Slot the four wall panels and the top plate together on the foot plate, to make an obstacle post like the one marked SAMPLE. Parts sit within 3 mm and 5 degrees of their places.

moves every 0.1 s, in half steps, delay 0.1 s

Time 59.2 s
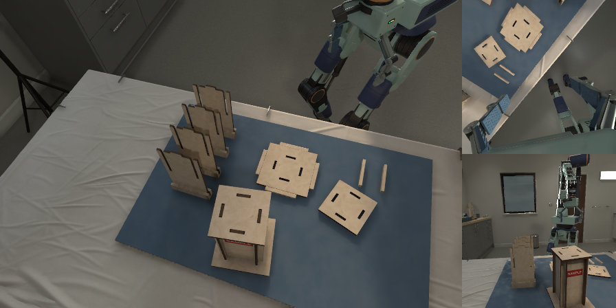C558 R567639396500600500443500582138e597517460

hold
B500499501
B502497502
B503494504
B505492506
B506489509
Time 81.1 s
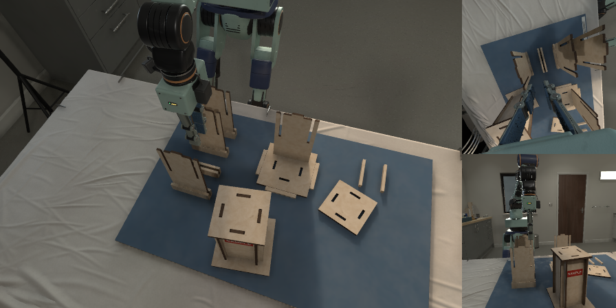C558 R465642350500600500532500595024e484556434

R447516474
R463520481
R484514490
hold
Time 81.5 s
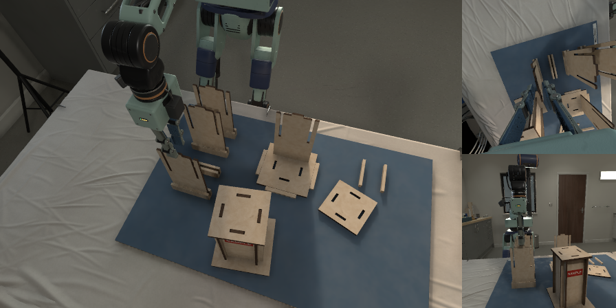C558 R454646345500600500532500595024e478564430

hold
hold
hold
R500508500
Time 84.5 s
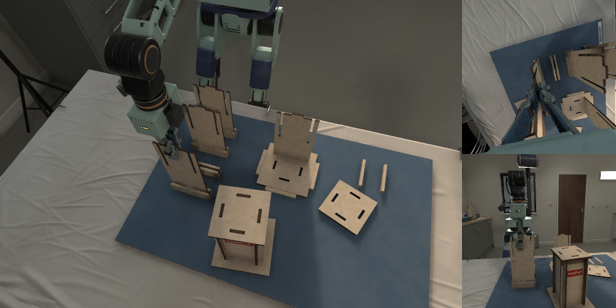C558 R454648345500600499532501595005e478565430

R514490504
R528496508
R546496514
R560496515
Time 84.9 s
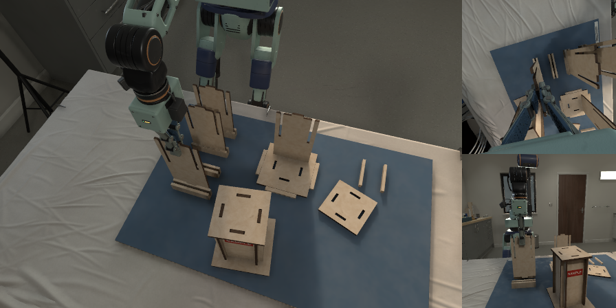C558 R458646346500600499532501595005e482560432

R564496514
R566498513
R563498513
R564498512
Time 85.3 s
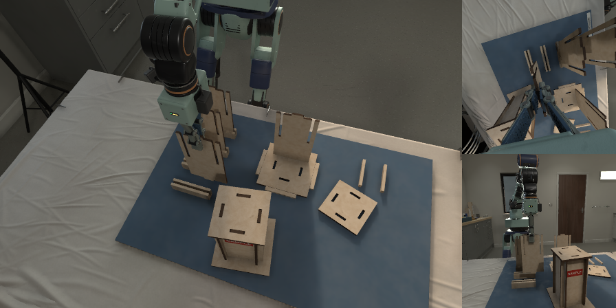C558 R473646349500600499532501595005e490554435

R565498509
R565498506
R564500504502500499500
R566502505e538502505
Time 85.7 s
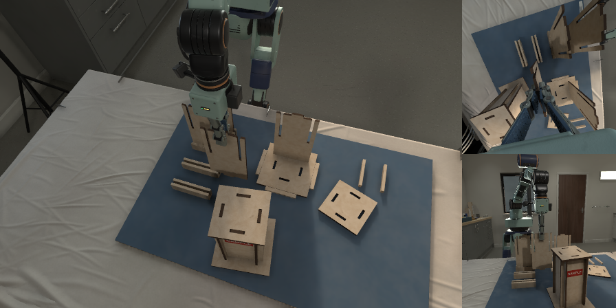C558 R487646351500600500532501595005e497552437

R567504502
R564504502
R562504500
R565504500
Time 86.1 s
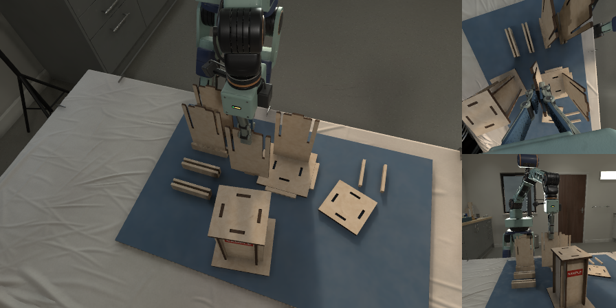C558 R501646352500600500532500595005e505554437

R565506500
R564508499
R562514500
R558520498
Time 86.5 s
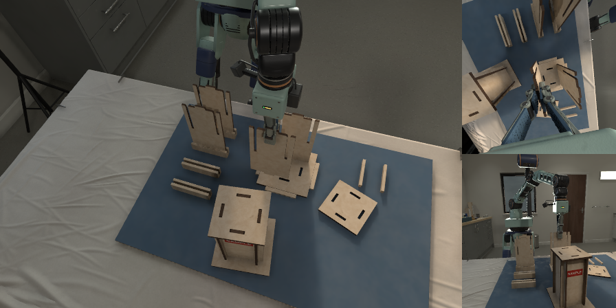C558 R515648352500600500532500595005e511557437

R538526499
R518526500
R504516502
hold
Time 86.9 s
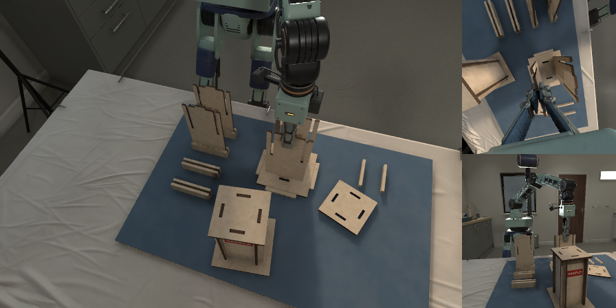C558 R522654352500600500532500595005e513560437

hold
R500500500
R500500500
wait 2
R500502500498500501500
R502506499
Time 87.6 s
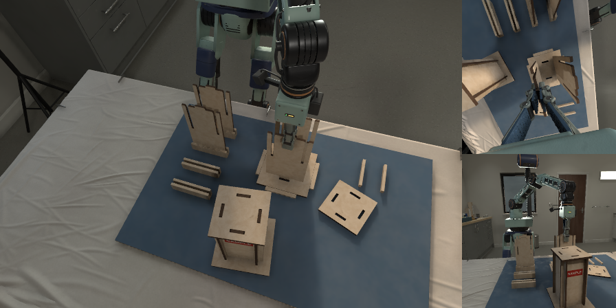C558 R523654352500600500532500595005e514560437

R503508500
R500508500
R500504500
hold
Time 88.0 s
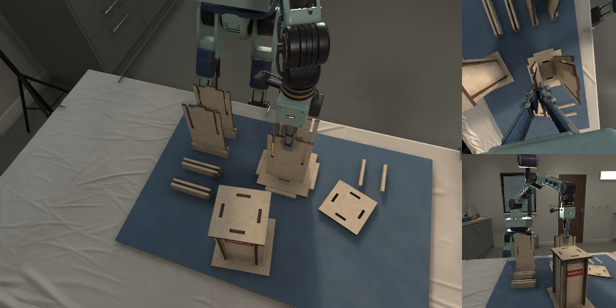C558 R523656352500600500532501595005e514561436

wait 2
R500500500
R500502500
R501504502
R501504502
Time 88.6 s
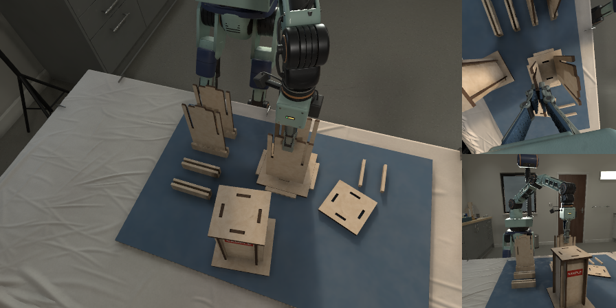C558 R523656352500600500532501595005e514561436

R500502500
R500502500
R499504498
R500504500
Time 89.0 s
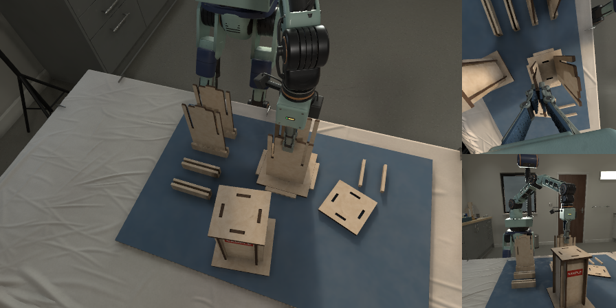C558 R523657352500600499532501595005e514561436

R500504500
hold
R500502500
R500504500
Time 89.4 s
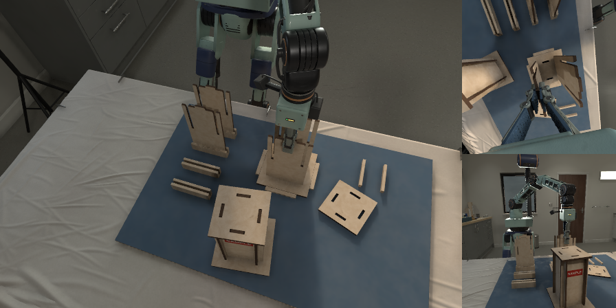C558 R523658352500600499532501595005e514561436

hold
R500502500
R500504500
hold
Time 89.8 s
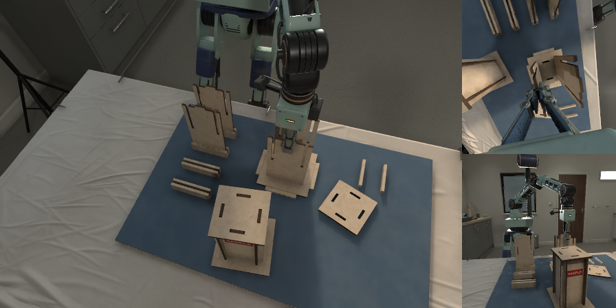C558 R523658351500600499532501595005e514562436

hold
R500504500
R500506500
hold
R500508500
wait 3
R501506502
R501504502500500500518
R500502500
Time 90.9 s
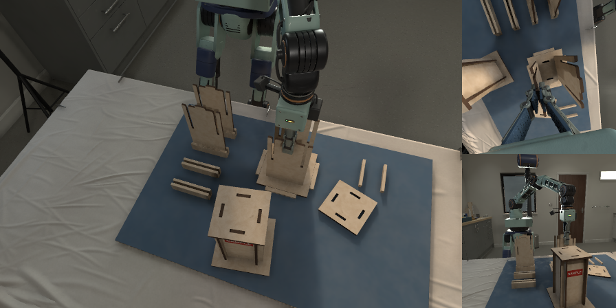C558 R523658352500600499532501595005e514562436

hold
R500500500
hold
hold
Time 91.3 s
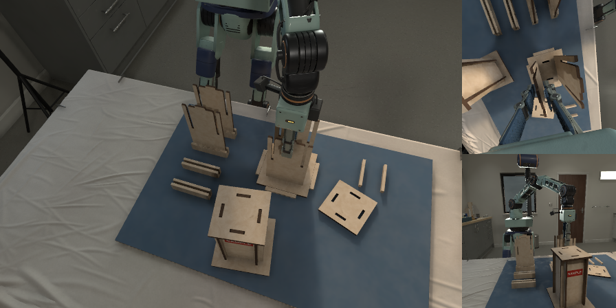C558 R523659352500600499532501595024e514562436

R500498500
R500490500
R500480500
R500468500
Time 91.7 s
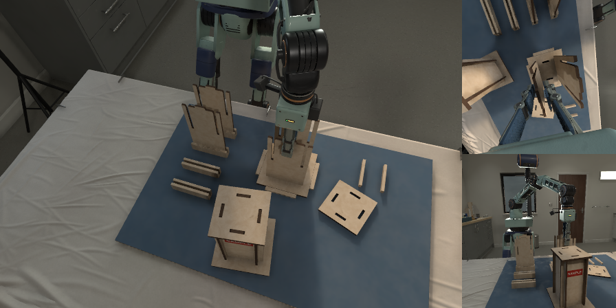C558 R523657352500600499532501595024e514561436

R500458500
R500456500
R500458500
R500464497
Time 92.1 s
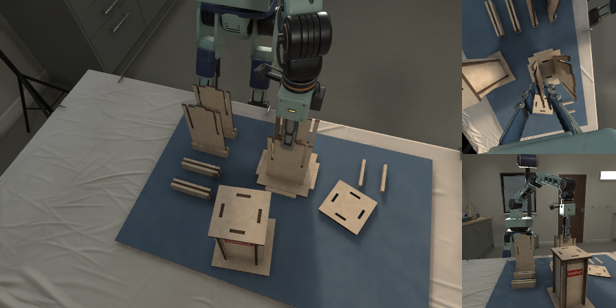C558 R523649352500600499532501595024e513557438

R500476500
R500490500
hold
hold
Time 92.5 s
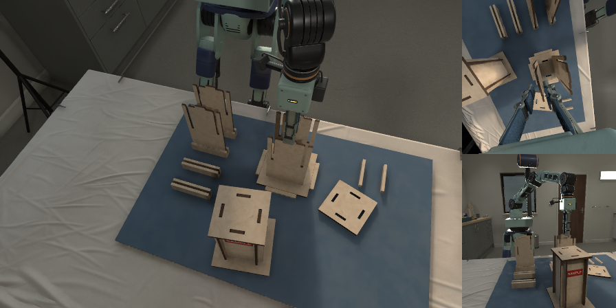C558 R523644351500600499532501595024e513556438

R486494509499500496500
R468486518498500491500
R446478526496500485500
R432478531495500481500
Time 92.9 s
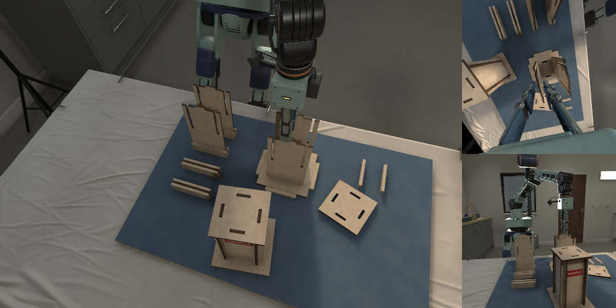C558 R518642354504600498532501595024e508548442

R426482536492500478500
R424488537492500475500
R424494537492500475500
R423496536492500475500
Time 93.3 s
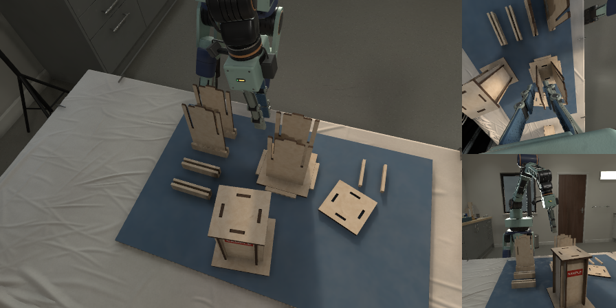C558 R502639362522597492532501595024e493535450

R426496536492500475500
R424496534492500475500
R423498533492500475500
R420498532492500475500
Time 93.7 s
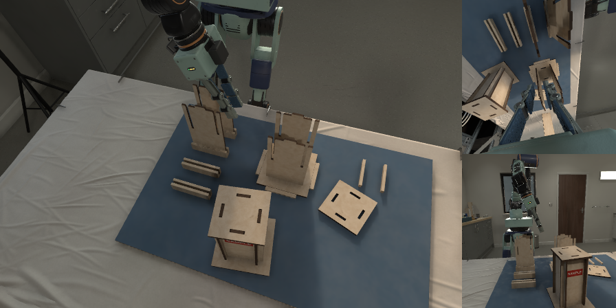C558 R485638370539591485533501594024e477531454

R424498534492498475500
R426500536491498474500
R424502534491500471500
R424502534491500471500
